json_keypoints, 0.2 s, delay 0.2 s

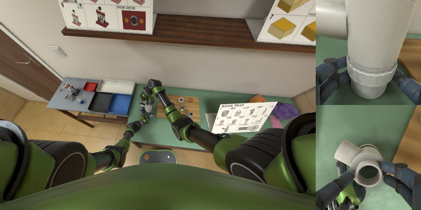R 541 77 938, 1 -1 -100, 29 -96 2, 43, tips 0 -31 145, 12 28 147, -12 30 147. L 538 80 827, 94 -24 -24, -25 -97 0, 53, tips 0 37 145, 12 -35 146, -12 -31 146. Base. Camera 97 -1 1764, 46 -1 -89, -2 -100 0
{"right": {"points": [540.7, 78.2, 1057.9, 532.4, 106.6, 937.4, 550.4, 46.4, 938.4], "thumb": [0.0, -30.8, 144.9], "index": [11.5, 28.1, 146.5], "middle": [-11.5, 30.4, 147.1]}, "left": {"points": [425.3, 109.2, 855.1, 528.9, 44.5, 826.6, 547.4, 115.3, 826.7], "thumb": [0.0, 37.3, 145.3], "index": [11.5, -35.0, 146.3], "middle": [-11.5, -31.0, 145.8]}, "base": [0.0, 0.0, 0.000]}

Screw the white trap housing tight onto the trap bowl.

{"right": {"points": [542.0, 78.0, 1058.9, 510.2, 85.4, 939.1, 572.2, 69.9, 938.7], "thumb": [0.0, -30.9, 144.9], "index": [11.5, 30.2, 146.5], "middle": [-11.5, 30.7, 147.1]}, "left": {"points": [425.2, 109.5, 855.3, 530.6, 51.7, 826.8, 545.4, 108.5, 826.9], "thumb": [0.0, 11.7, 139.6], "index": [11.5, -14.4, 142.3], "middle": [-11.5, -10.8, 140.6]}, "base": [0.0, 0.1, 0.000]}
